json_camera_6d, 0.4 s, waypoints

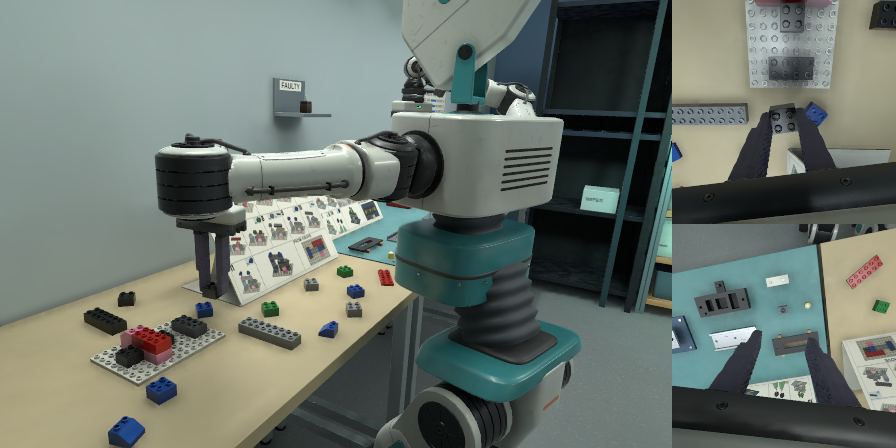R 215 -191 1331, -4 97 26, -76 14 -63, 57. L -243 123 892, -3 97 26, -93 -12 35, 30. Base. Camera 438, 4 -97 -25
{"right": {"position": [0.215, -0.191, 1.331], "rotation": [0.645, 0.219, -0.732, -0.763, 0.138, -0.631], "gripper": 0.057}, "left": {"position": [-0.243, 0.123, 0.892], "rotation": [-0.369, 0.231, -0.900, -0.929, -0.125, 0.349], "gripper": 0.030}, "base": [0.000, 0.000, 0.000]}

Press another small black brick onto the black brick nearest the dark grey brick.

{"right": {"position": [0.215, -0.192, 1.331], "rotation": [0.644, 0.217, -0.733, -0.764, 0.137, -0.631], "gripper": 0.057}, "left": {"position": [-0.304, 0.150, 0.813], "rotation": [-0.511, 0.202, -0.836, -0.859, -0.158, 0.487], "gripper": 0.000}, "base": [0.000, 0.000, 0.000]}
